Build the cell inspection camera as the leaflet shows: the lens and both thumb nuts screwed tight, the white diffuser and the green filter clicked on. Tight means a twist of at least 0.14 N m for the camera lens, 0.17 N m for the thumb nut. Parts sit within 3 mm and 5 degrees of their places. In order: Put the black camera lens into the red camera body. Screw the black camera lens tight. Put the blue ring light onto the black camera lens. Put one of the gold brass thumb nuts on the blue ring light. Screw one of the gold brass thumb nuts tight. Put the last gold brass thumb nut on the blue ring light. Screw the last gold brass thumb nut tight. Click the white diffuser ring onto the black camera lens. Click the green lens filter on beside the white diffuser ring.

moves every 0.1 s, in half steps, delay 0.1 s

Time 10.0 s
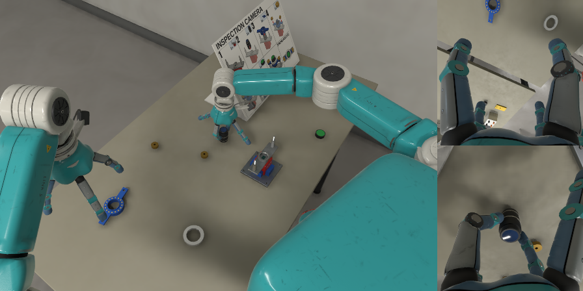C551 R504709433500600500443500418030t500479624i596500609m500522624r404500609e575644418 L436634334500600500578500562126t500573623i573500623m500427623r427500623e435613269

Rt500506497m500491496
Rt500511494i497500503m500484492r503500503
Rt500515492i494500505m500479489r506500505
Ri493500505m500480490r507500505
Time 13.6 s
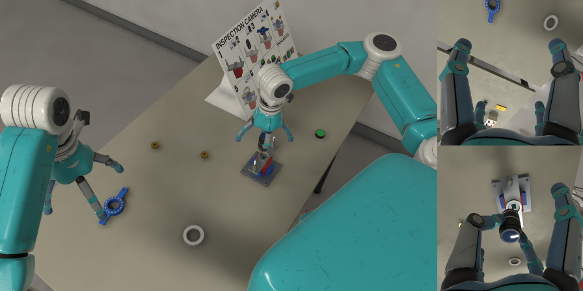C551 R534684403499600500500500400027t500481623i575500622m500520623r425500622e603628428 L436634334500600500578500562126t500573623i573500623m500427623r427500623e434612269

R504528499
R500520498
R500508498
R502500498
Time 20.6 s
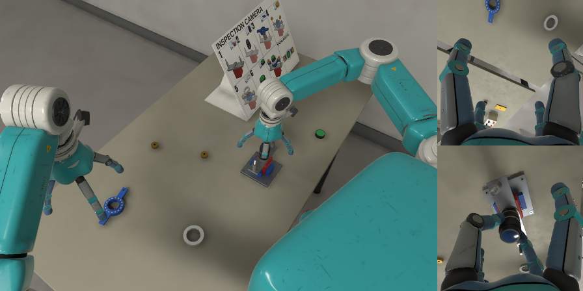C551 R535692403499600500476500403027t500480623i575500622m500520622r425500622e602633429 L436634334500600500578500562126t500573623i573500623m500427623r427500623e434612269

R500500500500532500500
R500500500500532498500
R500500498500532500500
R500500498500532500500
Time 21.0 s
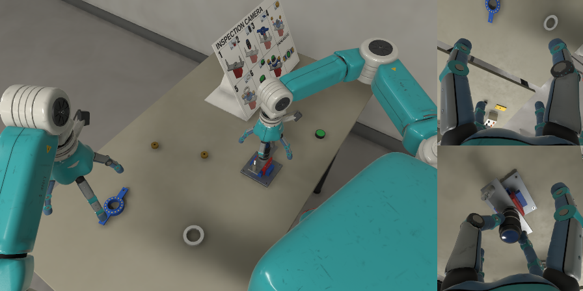C551 R535692403500600500454500411027t500480623i575500622m500520622r425500622e602633429 L436634334500600500578500562126t500573623i573500623m500427623r427500623e434612269

R502498500500532500500
R502498500500532500500
R500500500500532500500
R500500498500532500500
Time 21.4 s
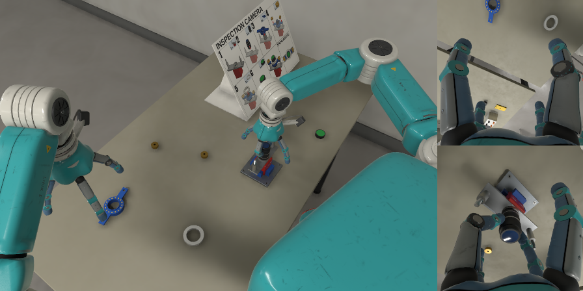C551 R535692403500600500435500424027t500480623i575500622m500520622r425500622e602633429 L436634334500600500578500562126t500573623i573500623m500427623r427500623e434612269

R500498498500532500500
R500498500500532500500
R500500500500532500500
R502500498500528500500
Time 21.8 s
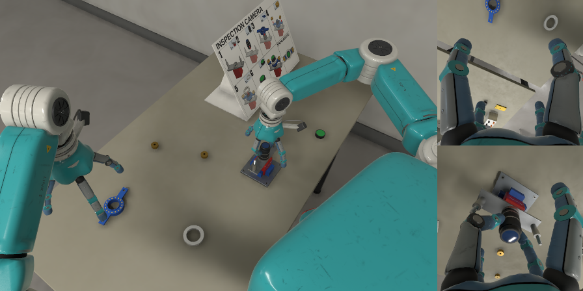C551 R535692403500600500419500441027t500480623i575500622m500520622r425500622e602633429 L436634334500600500578500562126t500573623i573500623m500427623r427500623e434612269

R502498498500518500500
hold
hold
R500500500500506500500
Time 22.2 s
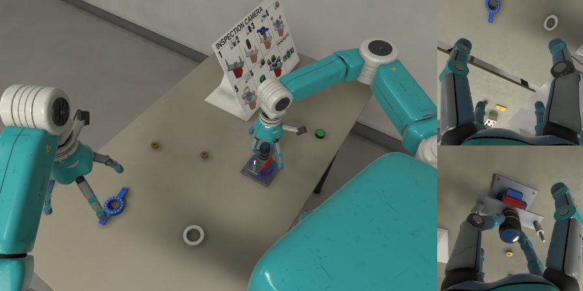C551 R535692403500600500413500450027t500480623i575500622m500520622r425500622e602633429 L436634334500600500578500562126t500573623i573500623m500427623r427500623e434612269

R500500500500534500500
R500498498500564500500
R500498498500578500500
R500500500500580500500
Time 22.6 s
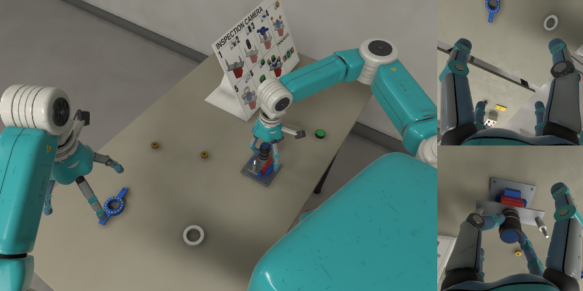C551 R535692403500600500402500479027t500480623i575500622m500520622r425500622e602633429 L436634334500600500578500562126t500573623i573500623m500427623r427500623e434612269

R502500500500578500500
R502498500500578500500
R500498500500580500500
R500500500500580500500
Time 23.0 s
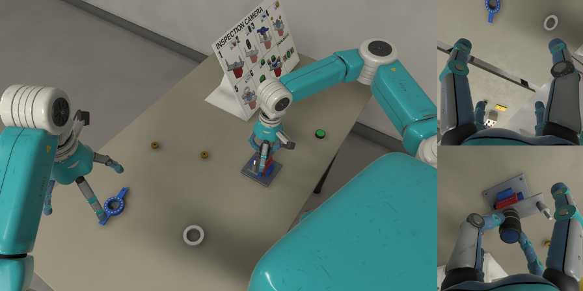C551 R535692403500600500407500536027t500480623i575500622m500520622r425500622e602633429 L436634334500600500578500562126t500573623i573500623m500427623r427500623e434612269

R502500500500580500500
R502498500500580500500
R500498500500580500500
R500500500500578500500
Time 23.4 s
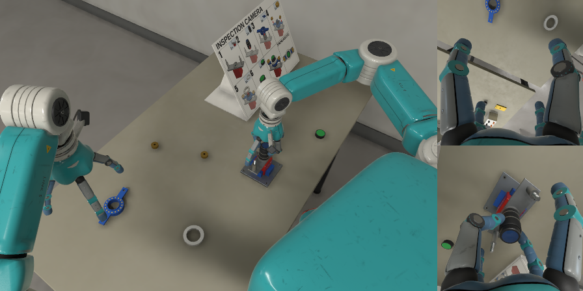C551 R535692403500600500442500582027t500480623i575500622m500520622r425500622e602633429 L436634334500600500578500562126t500573623i573500623m500427623r427500623e434612269

R502500500500578500500
R502498500500580500500
R502498500500580500500
R502500500502580500500
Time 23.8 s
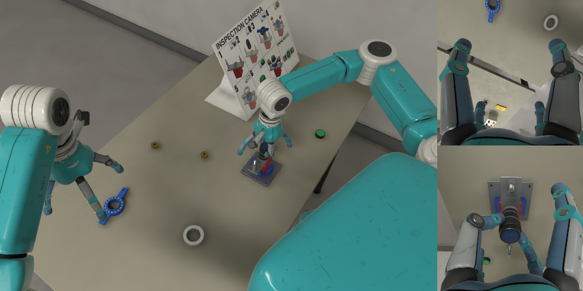C551 R535692403500600500497500600027t500480623i575500622m500520622r425500622e602634429 L436634334500600500578500562126t500573623i573500623m500427623r427500623e434612269

R502500500502578500500
R502500500500570500500
R502500500500542500500
R502498500500516500500
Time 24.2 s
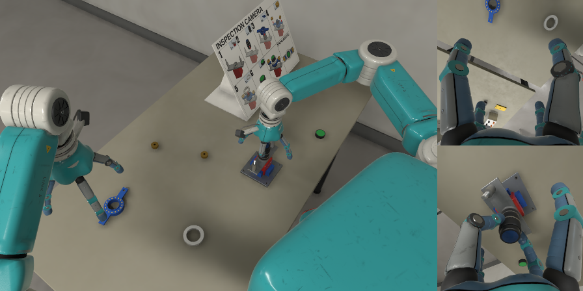C551 R535692403500600500548500588027t500480623i575500622m500520622r425500622e602634429 L436634334500600500578500562126t500573623i573500623m500427623r427500623e434612269

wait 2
Rt500507497m500491497
Rt500502499m500497499
Rt500499500m500501500
Rt500498500m500502500
R500498498t500497500m500504500
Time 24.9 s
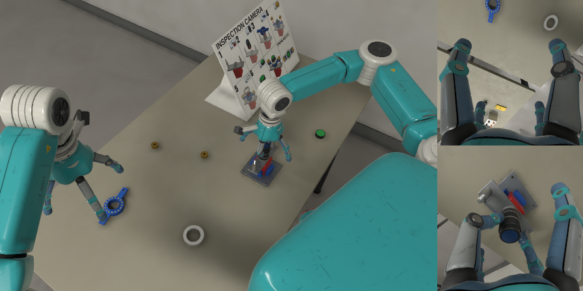C551 R535692403500600500550500586030t500478623i575500622m500522623r425500622e602634429 L436634334500600500578500562126t500573623i573500623m500427623r427500623e434612269

Rt500497500
Rt500497500i501500499m500502500r499500499
Ri510500495m500501500r490500495
Ri512500494m500501501r488500494
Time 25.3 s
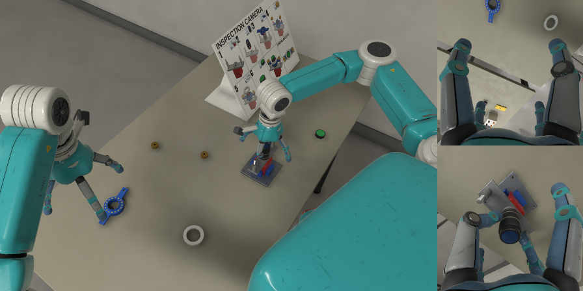C551 R534692403500600500550500586036t500475623i577500621m500524623r423500621e602634429 L436634334500600500578500562126t500573623i573500623m500427623r427500623e434612269

Ri515500491r485500491
Ri510500493m500501500r490500493
Ri509500493r491500493
hold
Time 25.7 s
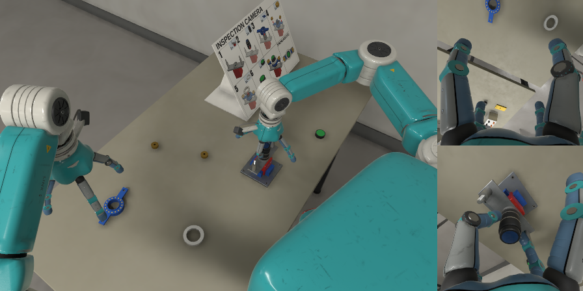C551 R534692403500600500550500587038t500475623i591500612m500525623r409500612e602634429 L436634334500600500578500562126t500573623i573500623m500427623r427500623e434612269

hold
Ri502500498r498500498
Ri502500499r498500499
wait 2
R502496500500494500500
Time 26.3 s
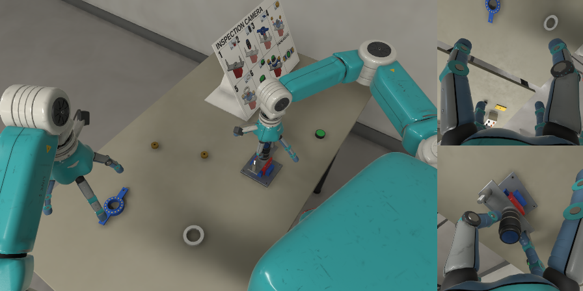C551 R534692403500600500550500587038t500475623i597500608m500525623r403500608e602634429 L436634334500600500578500562126t500573623i573500623m500427623r427500623e434612269

R502496500500472500500
R502496498500450500500
R502496498500440500500
R500496498500438500500
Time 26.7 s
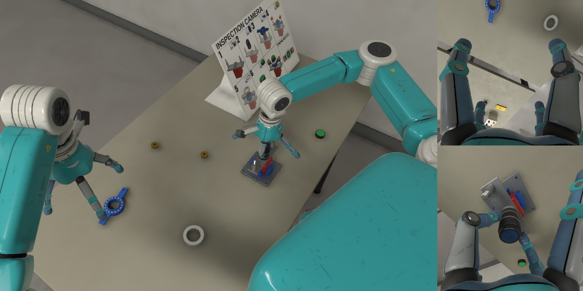C551 R535692403500600500527500596038t500475623i596500609m500525623r404500609e602634429 L436634334500600500578500562126t500573623i573500623m500427623r427500623e434612269

R500496498500438500500
R500496498500438500500
R502496498500438500500
R502496500500438500500
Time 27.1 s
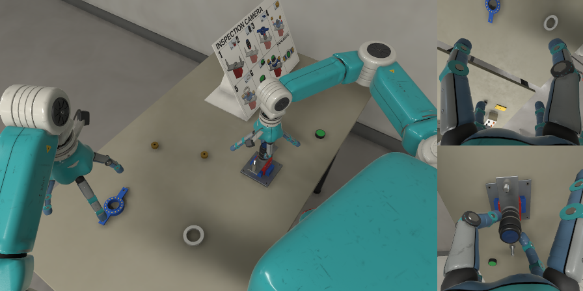C551 R535692403500600500481500598038t500475623i596500609m500525623r404500609e602635429 L436634334500600500578500562126t500573623i573500623m500427623r427500623e434612269

R500496500500438500500
R500496498500438500500
R500496498500438500500
R502496498500438500500
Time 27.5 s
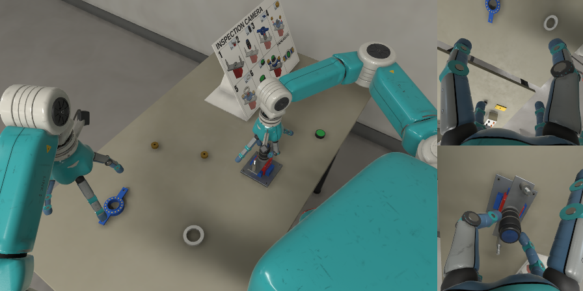C551 R534692403500600500439500579038t500475623i596500609m500525623r404500609e602636429 L436634334500600500578500562126t500573623i573500623m500427623r427500623e434612269

R502498498500438500500
R502498498500438502500
R500496498500438502500
R500496500500438500500
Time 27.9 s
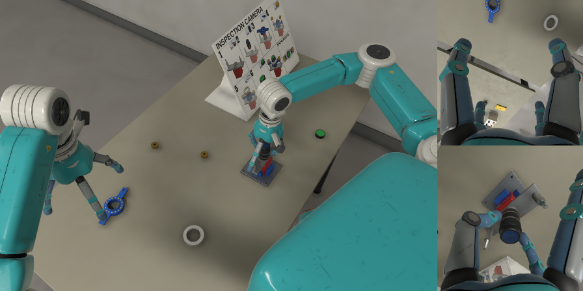C551 R535692403500600499410500543038t500475623i596500609m500525623r404500609e602637429 L436634334500600500578500562126t500573623i573500623m500427623r427500623e434612269

R500496500502438500500
R500496498502438500500
R502496498500438500500
R502496498500438500500
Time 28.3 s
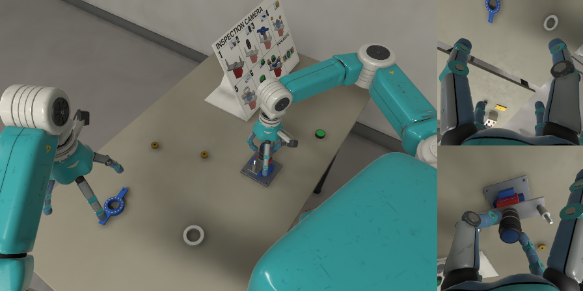C551 R534692403500600500400500498038t500475623i596500609m500525623r404500609e602637429 L436634334500600500578500562126t500573623i573500623m500427623r427500623e434612269

R500496500500438500500
R500496498500438500500
R500496498500438500500
R502496498500438500500
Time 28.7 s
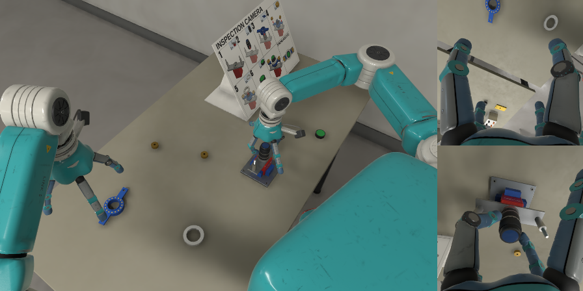C551 R534692403500600500412500453038t500475623i596500609m500525623r404500609e602637429 L436634334500600500578500562126t500573623i573500623m500427623r427500623e434612269

R502496498500438500500
R502498498502438500500
R502498500502444500500
R502496498500466500500
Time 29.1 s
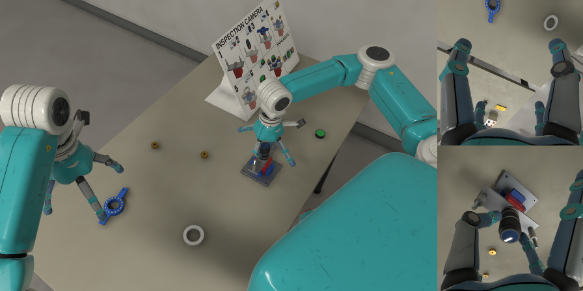C551 R535692403500600500442500419038t500475623i596500609m500525623r404500609e602638429 L436634334500600500578500562126t500573623i573500623m500427623r427500623e434612269

hold
hold
R500496500
hold
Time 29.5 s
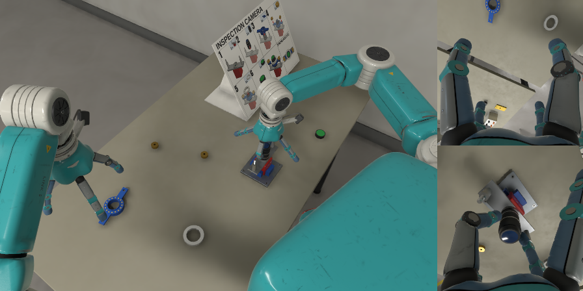C551 R535692403500600500450500414038t500475623i596500609m500525623r404500609e602638429 L436634334500600500578500562126t500573623i573500623m500427623r427500623e434612269

hold
hold
Rt500506500m500496500
hold
Rm500496500
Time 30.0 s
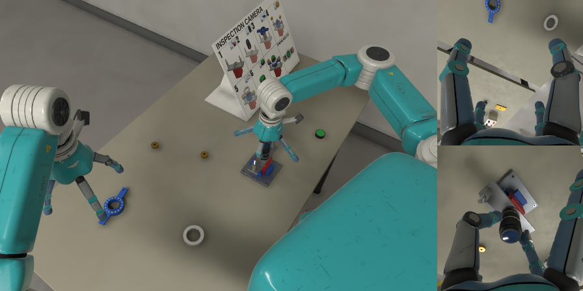C551 R535692403500600500450500414032t500478624i596500609m500523623r404500609e602638429 L436634334500600500578500562126t500573623i573500623m500427623r427500623e434612269

Rt500506499m500496500
Rt500501499m500498500
Rt500504498m500495498
Rt500508497i497500502m500490496r503500502
Rt500511495i494500505m500487494r506500505
hold
Ri495500504m500487494r505500504
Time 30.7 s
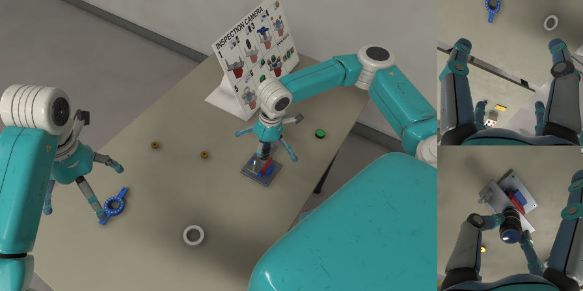C551 R535692403500600500450500414027t500481623i592500612m500521623r408500612e602638429 L436634334500600500578500562126t500573623i573500623m500427623r427500623e434612269

Ri495500504r505500504
Ri495500504r505500504
Ri494500504r506500504
hold
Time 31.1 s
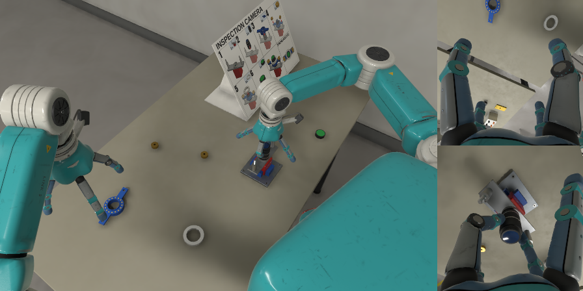C551 R535692403500600500450500414027t500481623i587500616m500521623r413500616e602638429 L436634334500600500578500562126t500573623i573500623m500427623r427500623e434612269

hold
Ri497500502r503500502
hold
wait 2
Ri501500499r499500499
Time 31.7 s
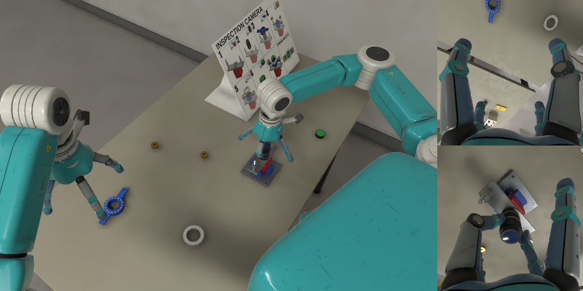C551 R535692403500600500450500414027t500481623i581500620m500521623r419500620e602638429 L436634334500600500578500562126t500573623i573500623m500427623r427500623e434612269

hold
hold
Ri498500501r502500501
hold
hold
Ri497500501r503500501
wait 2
R502496498500508500500i497500501r503500501
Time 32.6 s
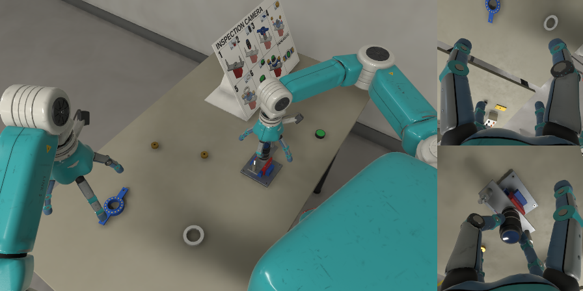C551 R535692403500600500450500414027t500481623i578500621m500521623r422500621e602638429 L436634334500600500578500562126t500573623i573500623m500427623r427500623e434612269

R502496498500536500500
R500496498500562500500
R500496498500576500500
R500496498500578500500
